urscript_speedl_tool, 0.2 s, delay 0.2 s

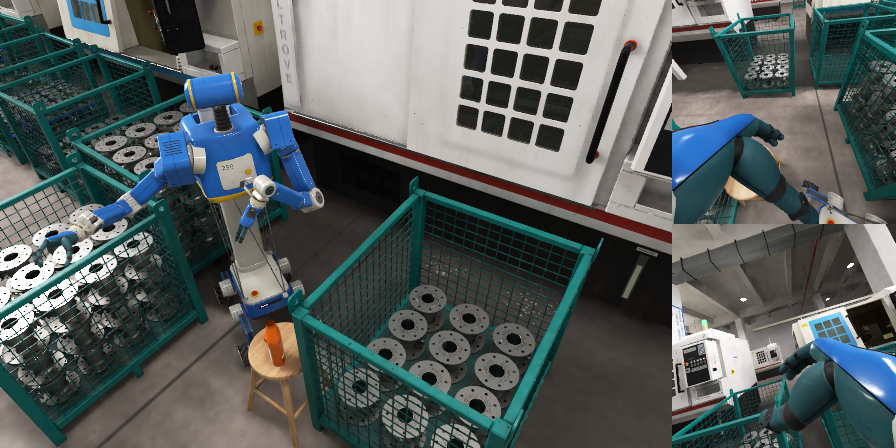R -1010 1029 1126, 25 27 -93, -81 -47 -35, 58, tips 15 10 124, 21 83 125, 4 83 125. L -465 1216 1490, -41 84 35, 24 -28 93, 96, tips 15 12 123, 21 -106 124, 4 -106 125. Base. Camera 2148, -4 63 77, 100 6 0

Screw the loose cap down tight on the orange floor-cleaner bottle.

speedl(in_tool([0.000, 0.000, 0.000, 0.00, 0.00, 0.00]), a=5) # right
rq_move(100) # right
set_thumb([0.000, 0.000, 0.000]) # right
set_index([0.000, 0.000, 0.000]) # right
set_middle([0.000, 0.000, 0.000]) # right
speedl(in_tool([0.000, 0.000, 0.000, 0.00, 0.00, 0.00]), a=5) # left
rq_move(0) # left
set_thumb([0.000, 0.000, 0.000]) # left
set_index([0.000, 0.000, 0.000]) # left
set_middle([0.000, 0.000, 0.000]) # left
set_base([0.003, -0.018, -0.05])
